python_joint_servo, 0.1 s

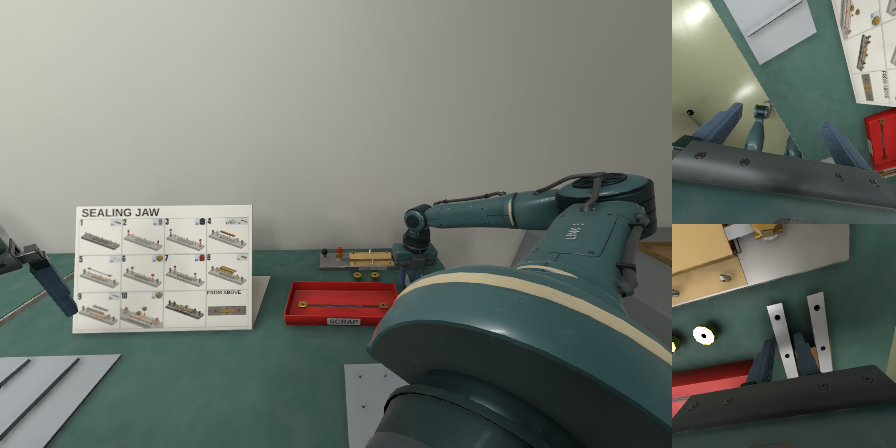R joints 56 111 -81 99 98 -66 38, 236 -603 849, -1 0 -100, -77 -63 1, 28. L joints 113 17 -92 79 -69 98 -117, 479 43 1088, 0 0 -100, 0 -100 0, 110. Torso joints 353. Base. Head -51 28. Camera 86 -71 1310, 55 -69 -47, -78 -63 0
right.servo_j([0.972, 1.932, -1.421, 1.733, 1.718, -1.144, 0.667])
right.gripper.move(0.028)
left.servo_j([1.971, 0.293, -1.612, 1.379, -1.207, 1.715, -2.037])
left.gripper.move(0.110)
torso.move(0.353)
base.move(0.000, 0.000, 0.000)
head.move(-0.895, 0.484)

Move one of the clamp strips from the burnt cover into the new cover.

right.gripper.move(0.009)
